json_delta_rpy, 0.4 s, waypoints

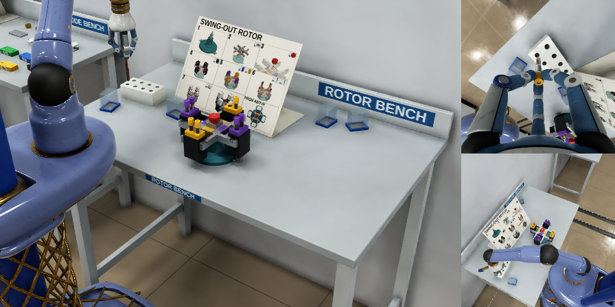R 545 228 166, 0 1 -100, 39 -92 -1, 11, tips 0 -12 146, 12 7 146, -12 7 146. Base. Camera -783 -1144 943, 69 49 -53, 57 -82 -1

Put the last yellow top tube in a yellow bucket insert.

{"arm": {"position": {"x": -10.7, "y": -145.4, "z": 47.4}, "rotation": {"roll": -0.4, "pitch": 0.1, "yaw": -7.2}, "grip": 0.00, "thumb": {"thumb_x": 0.0, "thumb_y": 8.2, "thumb_z": -4.3}, "index": {"index_x": -10.4, "index_y": -5.6, "index_z": -5.4}, "middle": {"middle_x": 10.3, "middle_y": -6.8, "middle_z": -6.2}}}
